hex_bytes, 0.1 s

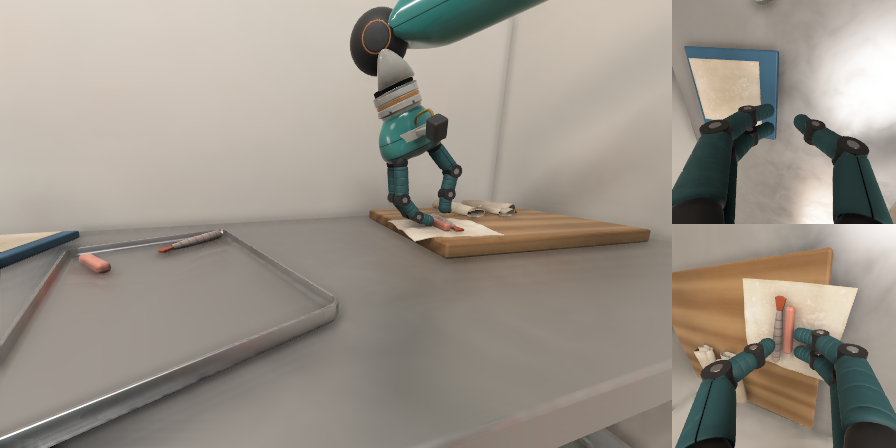R 146 61 394, 40 91 9, -89 41 -21, 20, tips 0 -19 146, 12 19 147, -12 19 147. L -420 22 204, -6 98 18, 29 19 -94, 21, tips 0 20 145, 12 -19 146, -12 -18 147. Base. Head -18 12. Camera 958, 0 21 98, 100 0 0

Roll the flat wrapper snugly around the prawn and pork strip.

7F78207D982A810823D988008008008008008008007F27FC800800800800800800D3C800800800800800800800800800800800800800800
